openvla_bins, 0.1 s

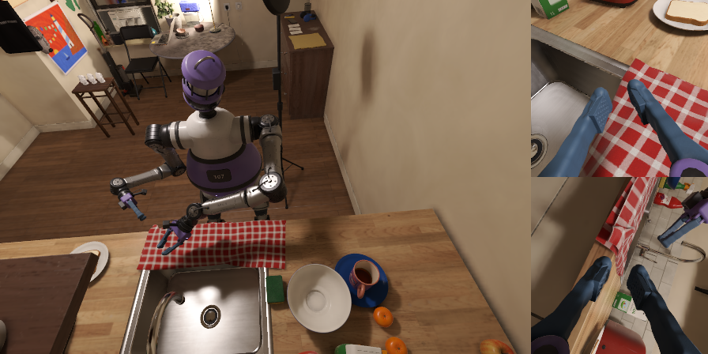R -599 189 1153, 69 68 -25, 14 -47 -87, 20. L -414 291 973, -68 73 7, -67 -65 35, 20. Camera 1004, -6 -63 -78

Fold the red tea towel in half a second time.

128 128 128 128 128 128 52 112 133 130 121 137 131 51
